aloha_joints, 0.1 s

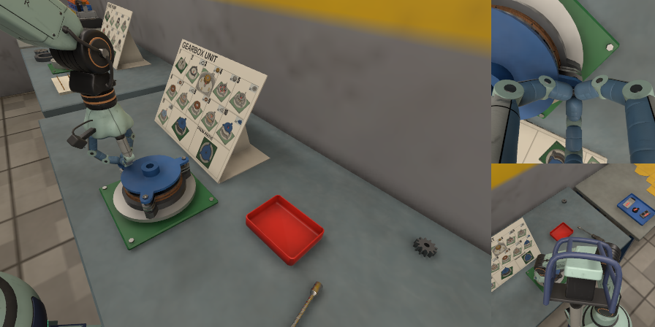R joints -46 2 125 -10 46 -66, 237 255 87, 0 0 -100, -48 87 0, 4, tips 0 -10 133, 9 5 133, -8 6 133. Torso joints 198. Base. Camera 350 -281 465, 28 73 -62, 94 -33 3
[-0.808, 0.042, 2.178, -0.182, 0.802, -1.150, 0.03, 0.000, -0.010, 0.133, 0.009, 0.005, 0.133, -0.008, 0.006, 0.133, 0.198, 0.000, 0.000, 0.000]

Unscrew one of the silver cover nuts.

[-0.807, 0.040, 2.181, -0.181, 0.802, -1.640, 0.00, 0.000, -0.004, 0.129, 0.000, 0.001, 0.127, -0.001, 0.000, 0.127, 0.198, 0.000, 0.000, 0.000]
